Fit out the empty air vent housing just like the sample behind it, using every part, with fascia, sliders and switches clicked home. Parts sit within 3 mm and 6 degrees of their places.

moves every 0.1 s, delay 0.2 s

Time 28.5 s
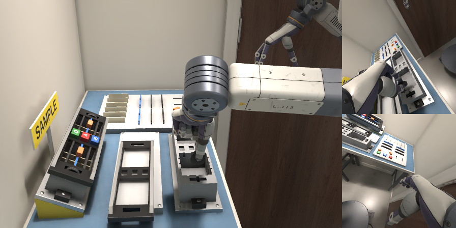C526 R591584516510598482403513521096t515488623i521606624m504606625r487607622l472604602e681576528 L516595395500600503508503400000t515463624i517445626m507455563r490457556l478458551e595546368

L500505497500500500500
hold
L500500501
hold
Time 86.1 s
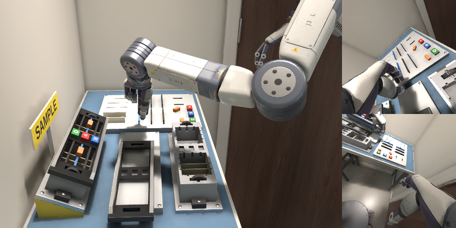C526 R591584516510598482403513521096t515488623i521606624m504606625r487607622l472604602e681576528 L480603463493600501507502400010t515466624i523440626m507441625r490459565l478460558e550559395

L461505537499500501500r500501501
L467506531
L479512520
L489518511500500501500
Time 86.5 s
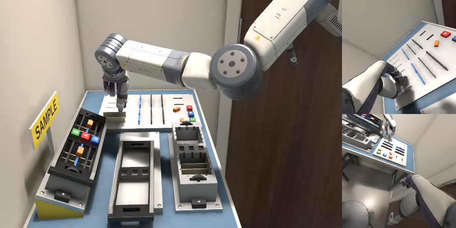C526 R591584516510598482403513521096t515488623i521606624m504606625r487607622l472604602e681576528 L462605479493600500506500400010t515466625i523440626m507441625r490460566l479461559e534555414

L497520504
L499517501
L501511500
hold
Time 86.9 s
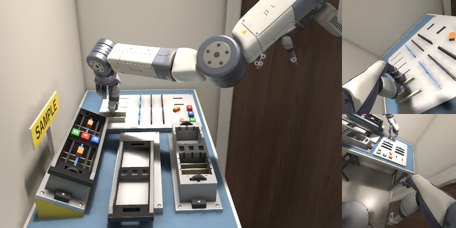C526 R591584516510598482403513521096t515488623i521606624m504606625r487607622l472604602e681576528 L456611484492600499506500400010t515466625i523440626m507441625r490460566l479461559e530554424

L500501500
Lt500495500i500506500m500505500
hold
Lt500495500i500506500m500505500
